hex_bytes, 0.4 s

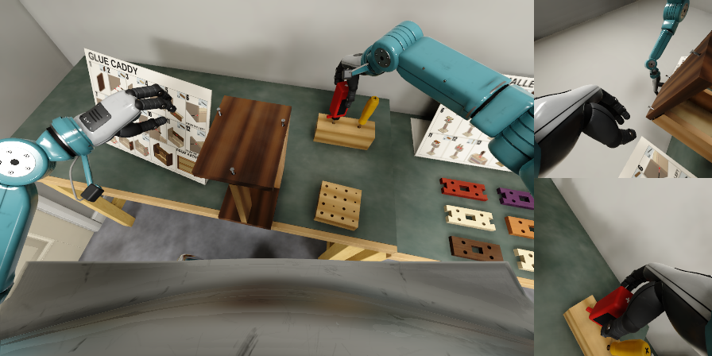R 221 476 535, 0 100 -1, -15 1 99, 77, tips 15 1 125, 21 93 125, 4 93 125. L -204 348 329, 42 65 63, -62 72 -32, 21, tips 15 -29 124, 21 -64 126, 4 -65 125. Base. Head 0 62. Camera 1479, 0 88 47, 100 0 0

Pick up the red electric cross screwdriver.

7E47F188C8007FC7493D87FE8268028007D88017FF7E5800800800800800800800C76800800800800800800800800800800800800800800
